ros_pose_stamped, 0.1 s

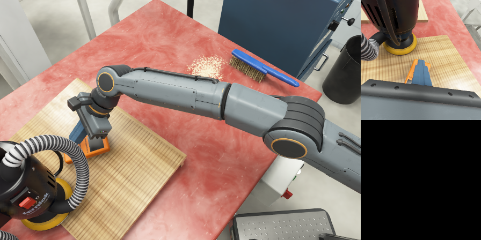R 345 893 991, -26 61 -75, 90 44 5, 0. Camera -42 619 1732, 53 -7 -85, -8 -100 3
pose: {position: {x: 0.3451, y: 0.8925, z: 0.9905}, orientation: {x: -0.486, y: -0.799, z: -0.206, w: 0.288}}
gripper: {position: 0.0000}

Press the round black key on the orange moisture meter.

pose: {position: {x: 0.3443, y: 0.8948, z: 0.9895}, orientation: {x: -0.486, y: -0.799, z: -0.207, w: 0.289}}
